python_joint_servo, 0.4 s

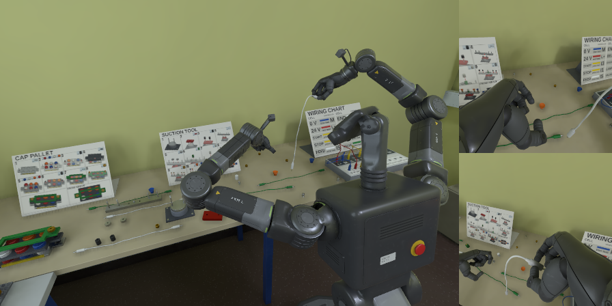R joints 148 38 -83 82 -70 81 -114, 509 -95 1227, -1 54 -84, 100 0 -1, 1, tips 18 35 106, 19 57 108, 7 45 63, -10 43 55, -22 42 51. L joints 123 57 -84 114 91 -57 77, 522 105 1023, -1 -64 -76, -100 1 0, 18, tips 17 -24 106, 17 -71 108, 7 -43 75, -10 -40 66, -21 -39 59. Torso joints 140. Base. Camera -324 523 1496, 86 -22 -46, -28 -96 -6
right.servo_j([2.589, 0.662, -1.449, 1.434, -1.225, 1.415, -1.993])
right.gripper.move(0.001)
right.move_thumb(0.018, 0.035, 0.106)
right.move_index(0.019, 0.057, 0.108)
right.move_middle(0.007, 0.045, 0.063)
right.move_ring(-0.010, 0.043, 0.055)
right.move_little(-0.022, 0.042, 0.051)
left.servo_j([2.154, 0.990, -1.463, 1.991, 1.596, -0.988, 1.345])
left.gripper.move(0.018)
left.move_thumb(0.017, -0.024, 0.106)
left.move_index(0.017, -0.071, 0.108)
left.move_middle(0.007, -0.043, 0.075)
left.move_ring(-0.010, -0.040, 0.066)
left.move_little(-0.021, -0.039, 0.059)
torso.move(0.140)
base.move(0.000, 0.000, 0.000)

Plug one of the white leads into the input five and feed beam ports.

right.servo_j([2.616, 0.476, -1.395, 1.107, -1.200, 1.436, -2.034])
right.gripper.move(0.000)
right.move_thumb(0.018, 0.038, 0.104)
right.move_index(0.019, 0.054, 0.106)
right.move_little(-0.021, 0.041, 0.051)
left.servo_j([2.149, 0.916, -1.477, 1.973, 1.538, -0.998, 1.400])
left.move_thumb(0.016, -0.023, 0.106)
